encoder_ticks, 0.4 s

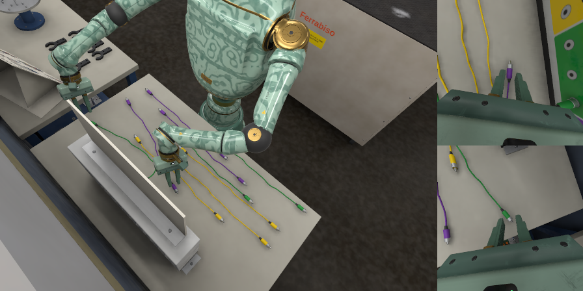R joints 49 37 -44 71 97 -86 -42, 566 -263 77, 20 39 -90, 98 -15 15, 25. L joints 67 26 -90 84 79 -107 167, 511 198 42, 24 36 -90, 92 -38 9, 22. Torso joints 424. Base. Camera 721 507 982, -41 -28 -87, -68 73 9
2606,2472,1546,2851,3149,1066,1573,25,2807,2345,1022,3006,2942,828,3950,22,424,0,0,2048

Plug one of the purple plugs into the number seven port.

2606,2472,1546,2852,3149,1066,1573,25,2780,2330,1020,2953,2894,881,3921,22,424,0,0,2048
